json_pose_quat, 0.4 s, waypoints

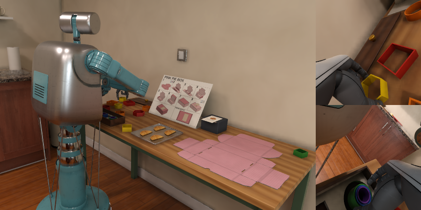R 261 131 44, 0 0 -100, -34 94 0, 38, tips 15 11 124, 15 83 126, 7 44 73. L 606 273 37, 0 0 -100, -91 41 0, 33, tips 15 -14 124, 15 -79 125, 6 -44 68. Base. Camera -640 -1313 562, 70 66 -28, 70 -72 4
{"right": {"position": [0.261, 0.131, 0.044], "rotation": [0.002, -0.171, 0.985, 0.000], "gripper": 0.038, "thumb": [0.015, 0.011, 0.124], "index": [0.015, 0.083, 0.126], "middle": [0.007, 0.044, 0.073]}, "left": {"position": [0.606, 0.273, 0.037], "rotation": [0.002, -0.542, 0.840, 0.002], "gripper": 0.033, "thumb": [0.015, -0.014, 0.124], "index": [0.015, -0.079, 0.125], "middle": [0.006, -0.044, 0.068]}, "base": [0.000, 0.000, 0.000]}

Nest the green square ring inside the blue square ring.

{"right": {"position": [0.283, 0.077, 0.076], "rotation": [0.001, -0.094, 0.996, 0.002], "thumb": [0.015, 0.010, 0.124], "index": [0.015, 0.084, 0.126]}, "left": {"position": [0.564, 0.300, 0.081], "rotation": [0.002, -0.538, 0.843, 0.002], "gripper": 0.018, "thumb": [0.016, -0.028, 0.122], "index": [0.016, -0.066, 0.123], "middle": [0.006, -0.044, 0.063]}}
